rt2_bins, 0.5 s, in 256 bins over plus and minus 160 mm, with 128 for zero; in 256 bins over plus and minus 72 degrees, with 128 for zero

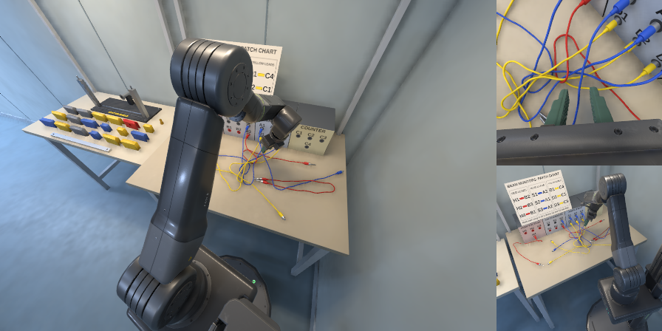R 109 -598 966, 37 -15 -92, -36 -93 0, 30. Base. Head -57 50. Camera -129 -68 1531, 35 -54 -77, -84 -54 0

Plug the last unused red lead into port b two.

0 88 167 110 128 128 186 186 128 128 128 128 128
